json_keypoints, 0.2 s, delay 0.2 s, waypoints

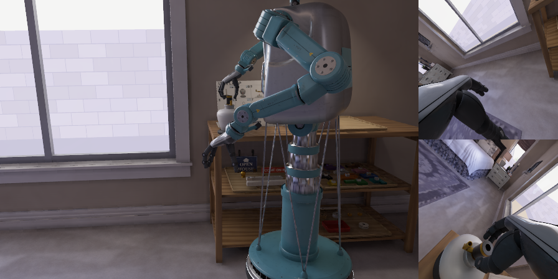R 461 -187 938, -1 -1 -100, 85 53 -1, 41, tips 15 19 124, 24 75 125, 7 75 125. L 180 374 748, 0 0 -100, -100 0 0, 96, tips 15 12 123, 21 -106 124, 4 -106 125. Base. Camera -387 1330 1097, 53 -82 -22, -84 -54 -2
{"right": {"points": [461.4, -185.9, 1058.2, 434.5, -203.6, 938.5, 486.6, -170.9, 937.8], "thumb": [14.8, 18.6, 124.1], "index": [23.9, 75.1, 125.1], "middle": [6.5, 75.1, 125.2]}, "left": {"points": [179.5, 373.6, 868.1, 121.5, 373.7, 748.1, 237.5, 373.6, 748.2], "thumb": [15.1, 12.0, 123.1], "index": [21.2, -105.7, 124.2], "middle": [4.1, -106.2, 125.3]}, "base": [0.0, 0.0, 0.000]}

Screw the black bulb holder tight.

{"right": {"points": [463.7, -187.0, 1058.9, 449.4, -214.7, 939.0, 478.2, -160.0, 938.9], "thumb": [14.3, 18.6, 124.3], "index": [23.8, 75.5, 125.1], "middle": [6.4, 75.5, 125.2]}, "left": {"points": [179.9, 373.8, 868.0, 121.9, 373.8, 748.0, 237.9, 373.8, 748.0]}, "base": [-0.5, -0.4, -0.001]}
